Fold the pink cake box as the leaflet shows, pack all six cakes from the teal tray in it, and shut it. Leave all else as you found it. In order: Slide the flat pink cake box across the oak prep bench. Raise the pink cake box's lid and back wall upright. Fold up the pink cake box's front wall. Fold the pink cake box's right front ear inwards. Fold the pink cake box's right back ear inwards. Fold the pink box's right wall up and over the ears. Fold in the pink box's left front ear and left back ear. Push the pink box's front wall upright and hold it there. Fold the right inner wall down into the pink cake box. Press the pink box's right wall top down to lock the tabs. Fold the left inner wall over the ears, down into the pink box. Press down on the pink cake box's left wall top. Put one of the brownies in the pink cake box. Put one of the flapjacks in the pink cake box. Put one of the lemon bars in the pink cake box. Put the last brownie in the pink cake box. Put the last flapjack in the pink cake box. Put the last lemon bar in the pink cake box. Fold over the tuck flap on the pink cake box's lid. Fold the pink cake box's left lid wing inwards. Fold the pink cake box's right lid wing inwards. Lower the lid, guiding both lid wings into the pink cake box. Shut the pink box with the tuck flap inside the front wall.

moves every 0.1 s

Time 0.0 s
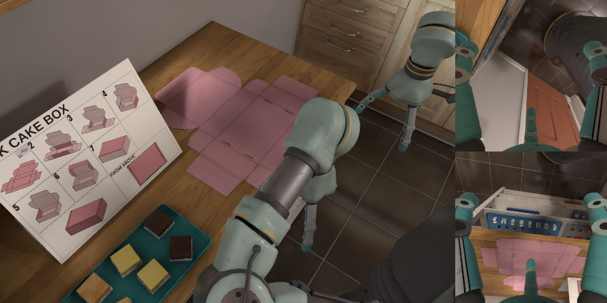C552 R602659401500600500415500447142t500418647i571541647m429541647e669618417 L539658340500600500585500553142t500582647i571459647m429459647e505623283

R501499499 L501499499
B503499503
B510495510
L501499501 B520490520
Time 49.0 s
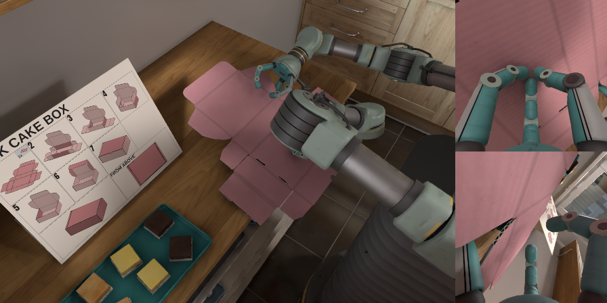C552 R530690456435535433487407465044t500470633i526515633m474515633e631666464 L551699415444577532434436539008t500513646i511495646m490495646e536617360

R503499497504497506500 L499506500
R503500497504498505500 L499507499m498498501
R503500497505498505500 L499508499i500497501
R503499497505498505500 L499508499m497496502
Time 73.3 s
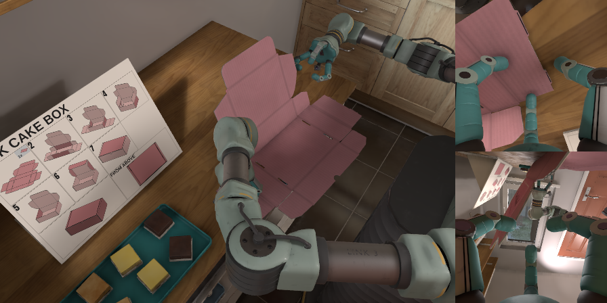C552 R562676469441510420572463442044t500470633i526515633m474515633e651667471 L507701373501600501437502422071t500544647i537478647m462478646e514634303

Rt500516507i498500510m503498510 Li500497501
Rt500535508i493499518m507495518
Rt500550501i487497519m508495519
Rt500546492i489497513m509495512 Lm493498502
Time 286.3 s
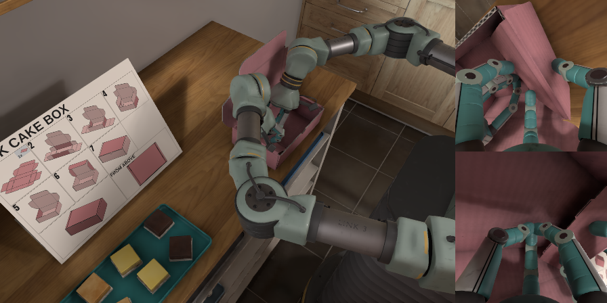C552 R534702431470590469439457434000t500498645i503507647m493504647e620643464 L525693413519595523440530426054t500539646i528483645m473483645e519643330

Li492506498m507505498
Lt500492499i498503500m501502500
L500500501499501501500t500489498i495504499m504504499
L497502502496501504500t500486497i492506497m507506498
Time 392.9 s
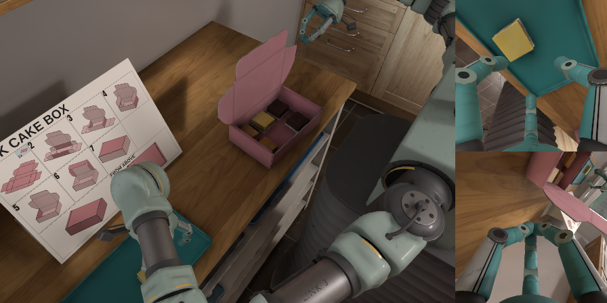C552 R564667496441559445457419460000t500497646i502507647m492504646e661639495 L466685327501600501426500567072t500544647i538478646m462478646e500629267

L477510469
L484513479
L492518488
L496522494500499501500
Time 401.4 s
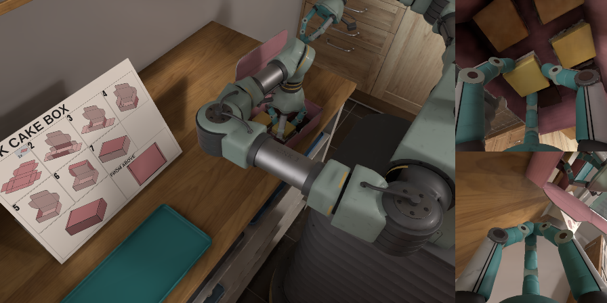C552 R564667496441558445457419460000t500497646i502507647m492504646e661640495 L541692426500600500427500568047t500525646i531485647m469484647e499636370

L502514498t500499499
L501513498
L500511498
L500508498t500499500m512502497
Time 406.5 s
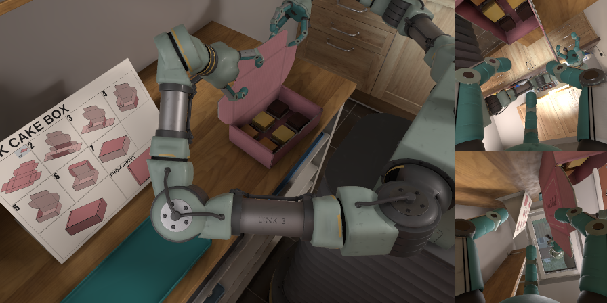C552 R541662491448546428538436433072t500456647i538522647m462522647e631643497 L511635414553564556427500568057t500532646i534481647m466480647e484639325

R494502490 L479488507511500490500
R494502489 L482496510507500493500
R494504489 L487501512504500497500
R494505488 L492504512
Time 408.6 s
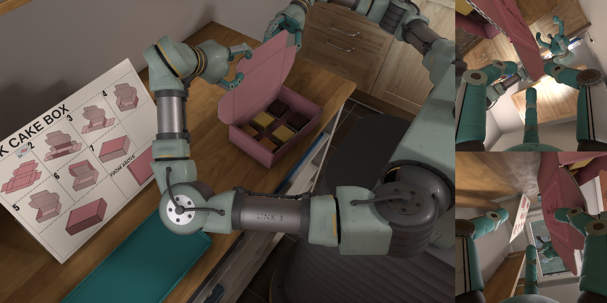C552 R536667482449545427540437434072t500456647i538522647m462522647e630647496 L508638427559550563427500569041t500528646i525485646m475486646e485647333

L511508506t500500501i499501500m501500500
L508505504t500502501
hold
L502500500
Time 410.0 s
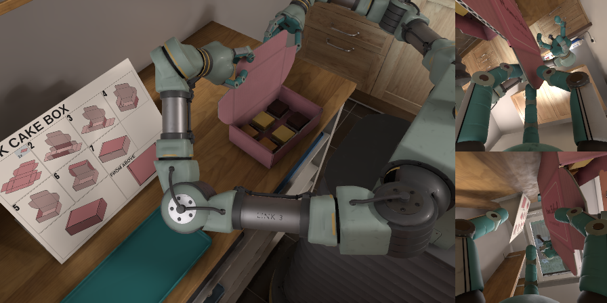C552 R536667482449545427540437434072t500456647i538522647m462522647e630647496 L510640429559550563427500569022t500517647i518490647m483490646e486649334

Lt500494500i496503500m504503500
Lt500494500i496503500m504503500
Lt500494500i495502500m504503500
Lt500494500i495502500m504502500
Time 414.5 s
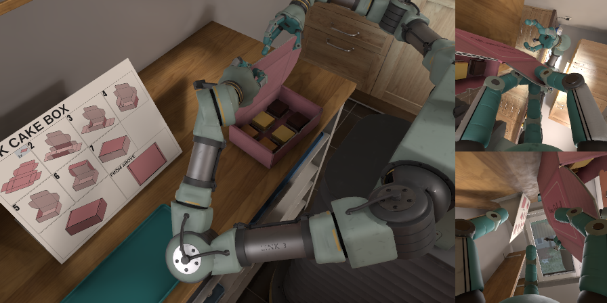C552 R536667482449545427540437434072t500456647i538522647m462522647e630647496 L516643423534536587450429549003t500514648i503496643m491501645e488663316

Lt500503499i505498500m497497500
L504498499503501507500t500510499i516493503m490491501
L502500500504502508500t500515498i523490503m486489501
L501502501507502511500t500514498i525490503m488490501
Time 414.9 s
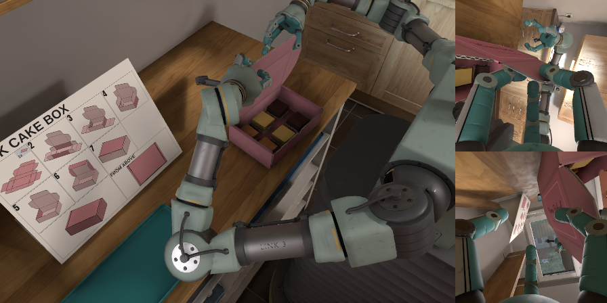C552 R536667482449545427540437433072t500456647i538522647m462522647e630647496 L517643423532537587460422548025t500525647i515489645m483493646e488662316

L500503501509503513500t500510498i511495501m493493501
L500504500510503514500i503499501
L501504499510503515500t500499500i498502500m504501499
L501504499510502515500t500488498i489508496m514507494
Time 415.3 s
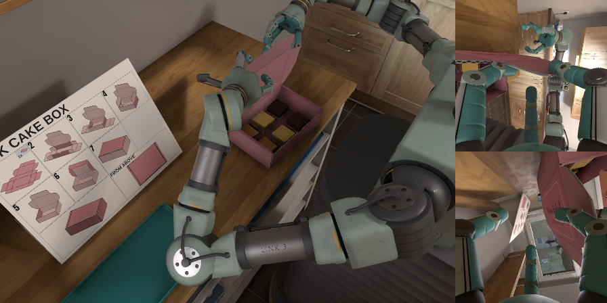C552 R536667482449545427540437433072t500456647i538522647m462522647e630647496 L517644424530533589473413541045t500536646i524484646m477487646e489664315

L502504499511502516500t500479494i480514490m524513488
L502504499511503516500t500474490i476517485m526515484
L502505499511503516500t500483494i487511492m514508492
L502504498510503516500t500490498i499507501m503501501
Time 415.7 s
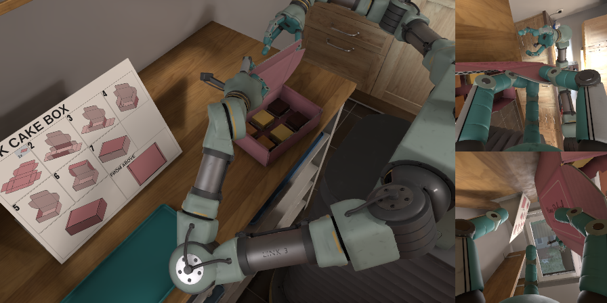C552 R536667482449545427540437434072t500456647i538522647m462522647e630647496 L517646424527528592490406531006t500521642i504491637m498501635e490667312

L503505498510502516500t500496500i506504505m496495506
L503505498510502515500t500498500i510502505m493493507
L503504498507502511500t500501500i512501505m492493506
Lt500501500i513500504m493493504
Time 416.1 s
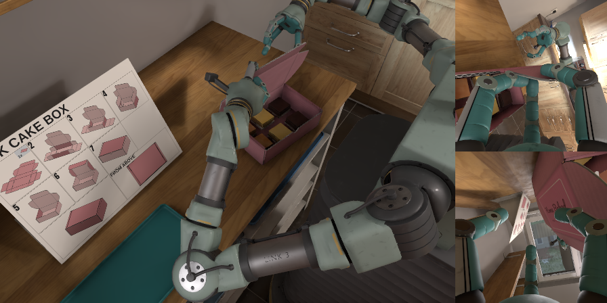C552 R536667482449545427540437433072t500456647i538522647m462522647e630647496 L518647424525523594504403523012t500523645i504490640m493498641e492670309

Lt500494498i506504501m502500499
Lt500485494i496510496m513507492
L501499499501500501500t500485494i496509496m513507492
Lt500488496i499508500m506503498
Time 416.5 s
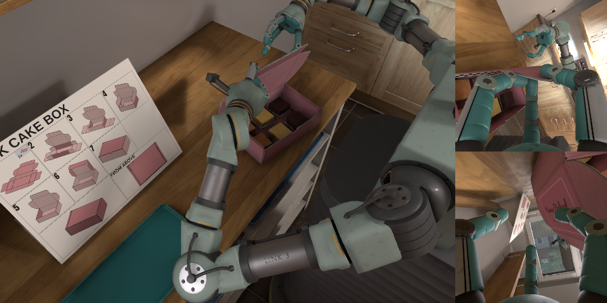C552 R536667482449545427540437433072t500456647i538522647m462522647e630647496 L518647423525522594508402521008t500522645i504489640m497500638e492670309

Lt500494498i505505502m498497503
Lt500497499i508504504m495495505
Lt500498500i510503504m494494505
L501499500499500498500t500499500i512502504m493494504
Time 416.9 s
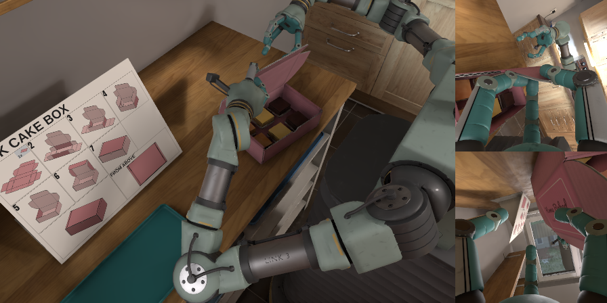C552 R536667482449545427540437433072t500456647i538522647m462522647e630647496 L518647423524522594508402521012t500523645i505490641m493498642e492670309

L501499500497500492500t500500501i512501504m495495503
L501498501495500487500i512500504m496497502
L501497502494499484500i511500504m497498502
L501497503494499483500t500499499
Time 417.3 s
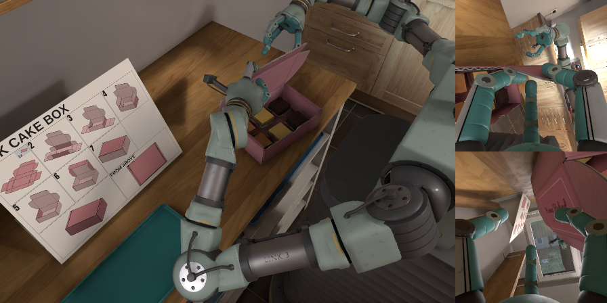C552 R536667482449545427540437433072t500456647i538522647m462522647e630647496 L518647424526523594496403525020t500525647i510490643m488493645e492671310

L502496503494499483500m498499501
L503496503494499482500i507500502
L503495502493499482500i506500502
L502495502493499482500
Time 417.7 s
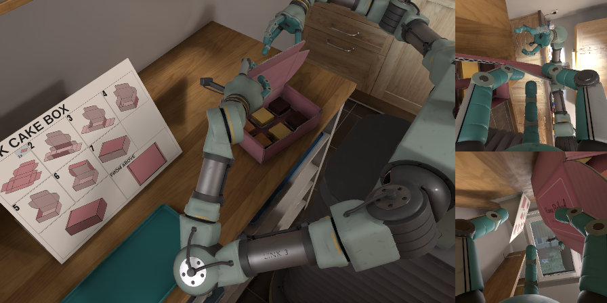C552 R536667482449545427540437433072t500456647i538522647m462522647e630647496 L518646425530524592477408532024t500525646i515489645m487492646e492671313

L502495502493499482500t500499500
L502496502495499485500
hold
hold
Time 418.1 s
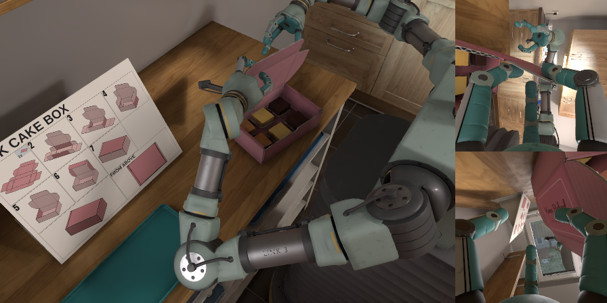C552 R536667482449545427540437434072t500456647i538522647m462522647e630647496 L518645426533525591462415537025t500525646i518490646m486492646e492671316

hold
Lt500503500i506496500m489494500
L501499498500500500500t500504500
hold
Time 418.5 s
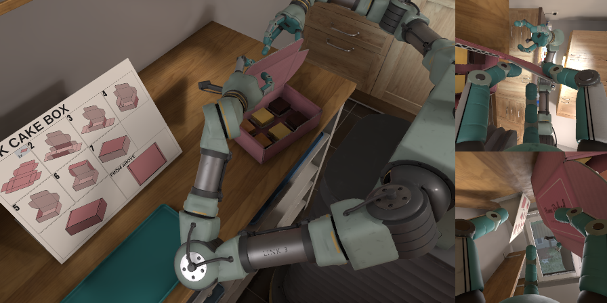C552 R536667482449545427540437434072t500456647i538522647m462522647e630647496 L519645426534524591460416537035t500528647i522487646m480489646e492672316

Lt500502500i502499501
hold
hold
L502500499503501505500t500499500
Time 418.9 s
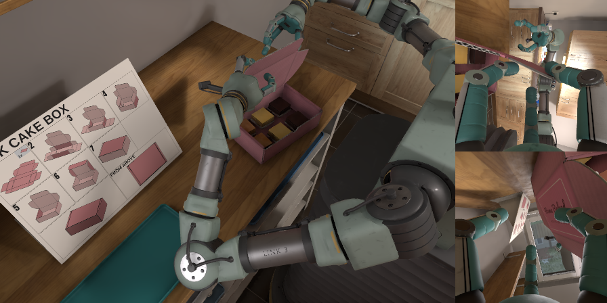C552 R536667482449545427540437434072t500456647i538522647m462522647e630647496 L519645426534525591460416537041t500530647i524486647m476486646e492672316

L502501499506502510500
L503502498508503514500t500498500
L503502497509503516500
L503503496510503516500t500498500
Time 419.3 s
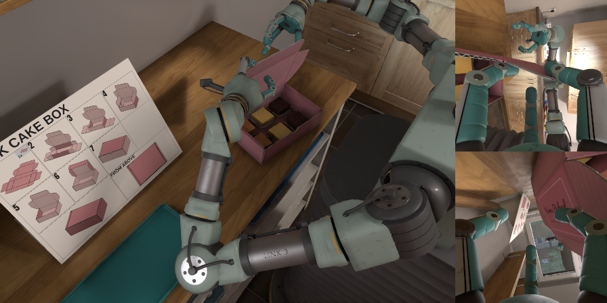C552 R536667482449545427540437433072t500456647i538522647m462522647e630647496 L519646425533522592474409531041t500530647i523485647m476486646e492672314

L503504496510502516500t500497500
L504504497511502516500t500497499i502501500
L504504497511502516500i504502500
L504505498511502516500t500496499
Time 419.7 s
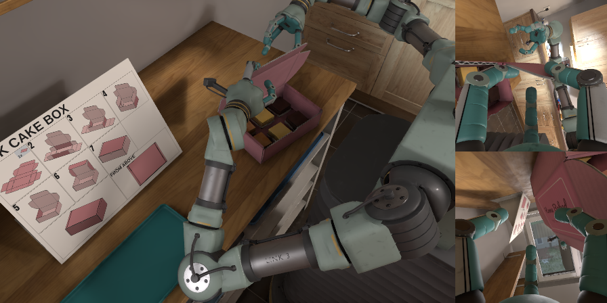C552 R536667482449545427540437433072t500456647i538522647m462522647e630647496 L520648425532517593491403521040t500530647i521484646m476486646e494675311

L504505498511502516500t500496499i506503500
L504505497511501516500
L504505497511501517500t500496499i507504501
L503505497511501517500t500496499i508504501
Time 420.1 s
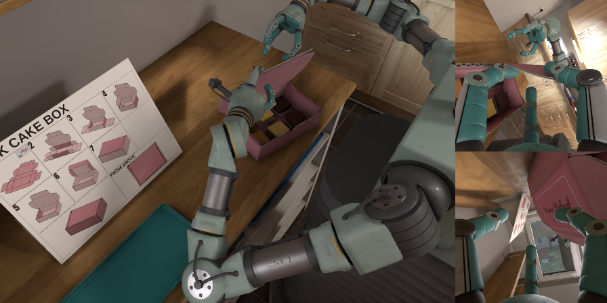C552 R536667482449545427540437434072t500456647i538522647m462522647e630647496 L521650424530512595508401510040t500529647i521484646m476486646e495678309

L503505497511501517500t500495499
L503505498511501516500i509505501
L503505498511501516500i510505501
L502504499508501512500
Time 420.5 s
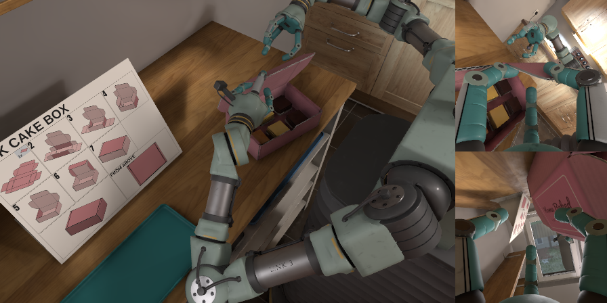C552 R536667482449545427540437433072t500456647i538522647m462522647e630647496 L521651424530506595525403498040t500528647i522484646m476486646e497680306

Li510506501
hold
hold
Li510506501
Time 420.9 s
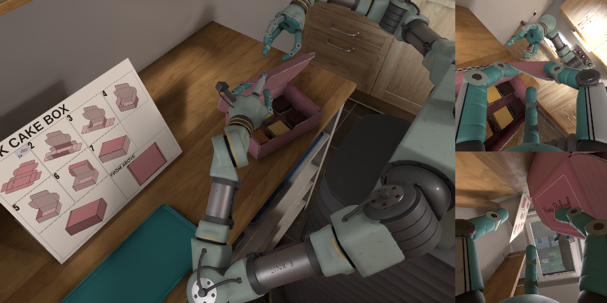C552 R536667482449545427540437433072t500456647i538522647m462522647e630647496 L521652424530505595529404496040t500528647i523485646m476486646e498681305

Lt500495498
Li510507501
hold
L502498499i510507501
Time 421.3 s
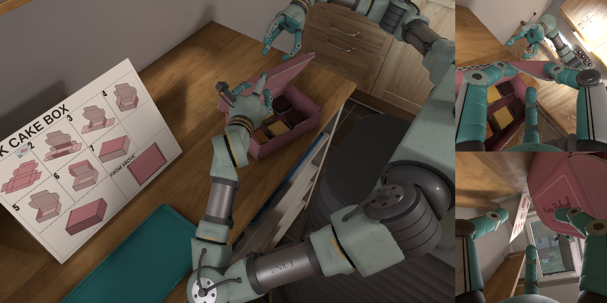C552 R536667482449545427540437434072t500456647i538522647m462522647e630647496 L521652424530505595529404496040t500528646i524485646m476486646e498681305

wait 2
Lt500496499
hold
L501498500501500501500
Li509507501
R509497503501501500500t500505500i496497500m505497500
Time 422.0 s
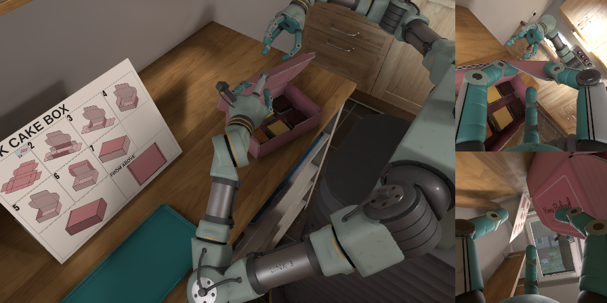C552 R536667482449545427540437433071t500456647i538522647m462522647e630647496 L521652424530505595528404496040t500528646i524486647m476486646e498681306

R524494511501503501500 L501498499
R538492518502505501500t500505500i496497500 Li509507501
R546493520502506502500t500506500i496498500m505497500
R546495516502506502500t500506500i496498500m505497500
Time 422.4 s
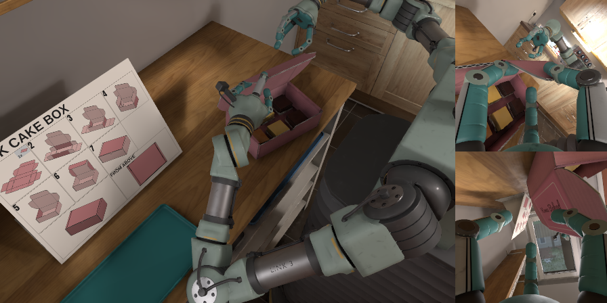C552 R545665487445546430537438431061t500462647i534519647m467519647e640646497 L521652424530505595528404496040t500528647i525486647m476486646e498681306

R542497511501506502500t500506500i496498500m505497500 Li509507500
R537498504502505502500t500506500i496498500m505497500
R532499497502505503500t500506500i496498500m505497500
R530503488503504503500t500506500i496498500m505497500
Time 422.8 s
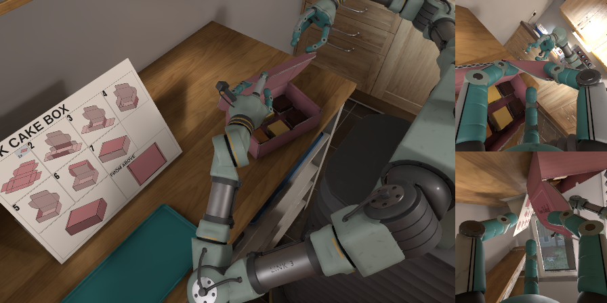C552 R558665489439545435534441427046t500471647i529517647m474515647e655646496 L522652424530505595528404496041t500528647i525486647m476486646e498681306

R531508479504504504500t500506500i496498500m505497500
R533512471505503504500t500506500i496498500m505497500
R534516465505503505500t500506500i496498500m505497500 Li508507500
R533517463505503505500t500506500i496497500m505497500
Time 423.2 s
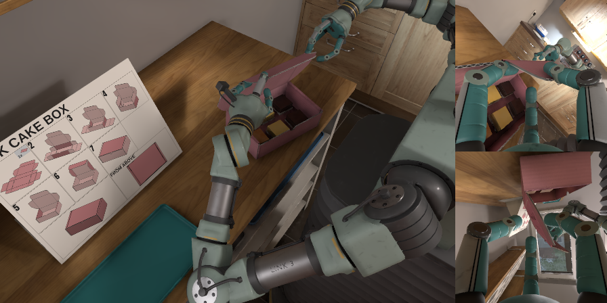C552 R567669483435546439534446423035t500477647i525515647m479512647e671644492 L522652424530505595528404496041t500528647i525486647m476486646e498681306

R529516464505504504500t500506500i496497500m505497500 Lt500495499
R521513464504504503500t500506500i496497500m505497500
R512511461503504503500t500506500i496498500m505497500 Li508507499
R502510458503504502500t500506500i496498500m505497500
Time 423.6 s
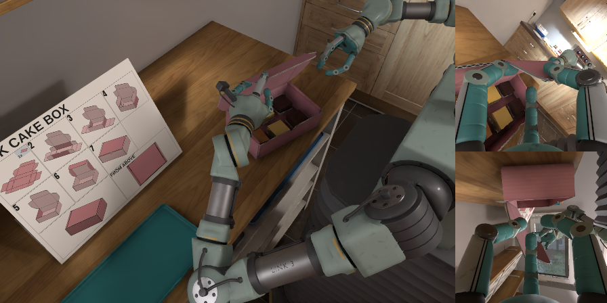C552 R575674471430546444533451419022t500485647i521512647m484509647e684640487 L522652424530505595529404496040t500528647i525486647m476486646e498681306

R493510455503504502500t500506500i496498500m505497500
R487509456503505502500t500506500i496498500m505497500
R483508461502505502500t500506500i496498500m506497500 Li507507500
R482507469502504502500t500506500i495498500m506497500
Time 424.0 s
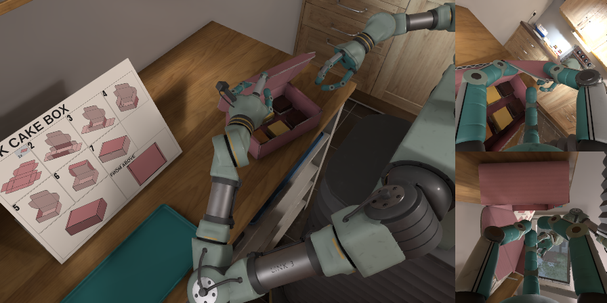C552 R571678458427546450529454416010t500492647i516509647m490506647e684640486 L522652424530505595528404496040t500528647i525486646m476486646e498681306

R482506477i495497500m506497499 Lt500496499
R483506482i495497500m505497499
R484506486t500502499i495497500
R485506488i495497500 Li507507501
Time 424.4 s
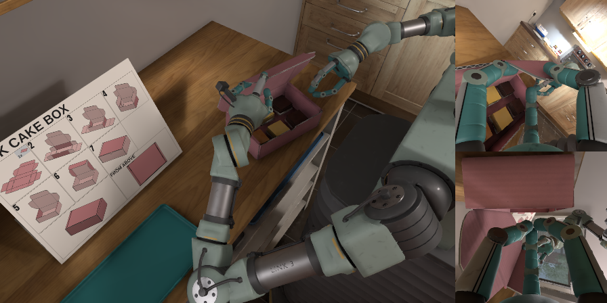C552 R566680452425546452528456415002t500494648i511506647m493505648e679644488 L522652424530505595528404496041t500528647i525486646m476486646e498681306

R486506490i495497500e482509507 Li506507501
R489505493i495497499
Ri498499499m504497498
R497501498t500509495i491495494m512493493
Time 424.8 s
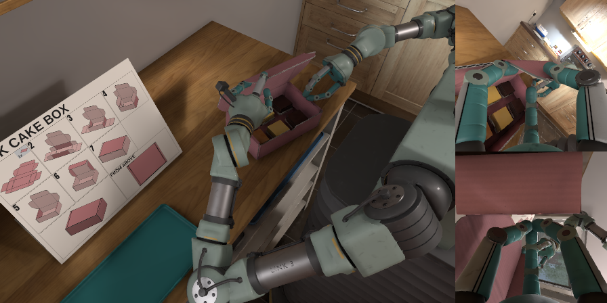C552 R562682449425545452528456415000t500494648i508505648m493505648e675647490 L521652424530505595528404496040t500528647i525486647m476486646e498681306

Rt500517490i482489487m521487485
Rt500524484i472484477m530482474 Li506507500
Rt500525483i472483476m531481472
Lt500496498
R499500498
R499502497
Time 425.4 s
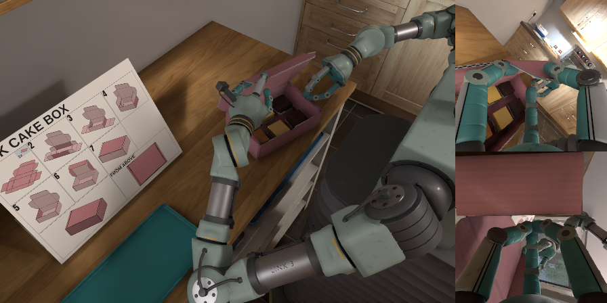C552 R561683449425546452528456415000t500496647i506504646m495504647e674647490 L521652424530505595529404496040t500528646i525486647m476486646e498681306

R498504497 Li506507499
R499505498
R499504499
R500504499 Li505506500
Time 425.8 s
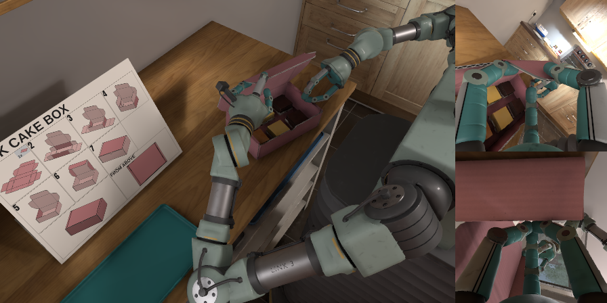C552 R561684449425545452528456415000t500496647i506504646m495504647e673648490 L522652424530505595529404496041t500528646i525486646m476486646e498681306

R501504499 Lt500496499
R501505499
R501506498
R501507498 Lt500495499
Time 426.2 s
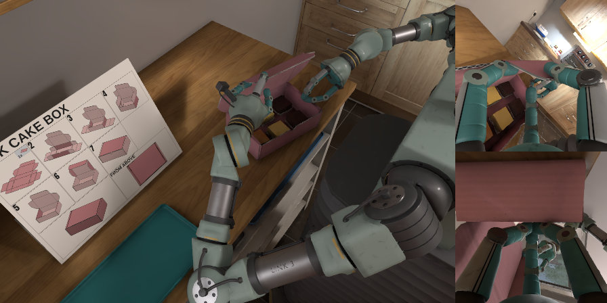C552 R561685449425545452528456415000t500496647i504505646m495504648e673648490 L522652424530505595529404496041t500528646i525486646m476486646e498681306

hold
Rt500524483
R501506498
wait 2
L501503501504500505500
L500507503507500509500
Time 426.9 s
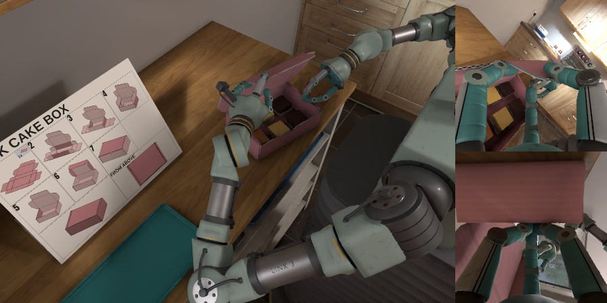C552 R561685449425545452528456415000t500496646i503506646m494504648e673648490 L522652424530505595529404496040t500528647i524486646m476486646e498681306

L499508505510500513500
L498507506510500514500i504506501
L497506507510500515500i504505501
L497506507509500515500
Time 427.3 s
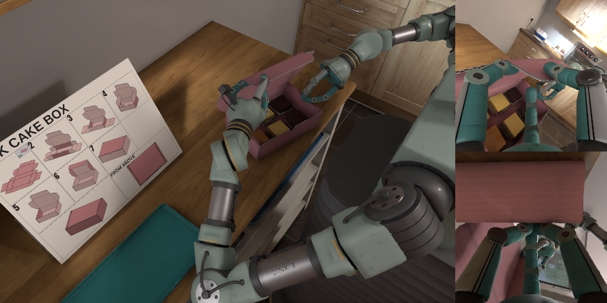C552 R560685449425546452528456415000t500496646i503505646m494504648e673648490 L520654425530498596542411485040t500528647i525487647m476486646e500684305

L498506506509500515500
L498506505509500515500
L498506505509499515500i503503499
L497506506509499516500t500495499
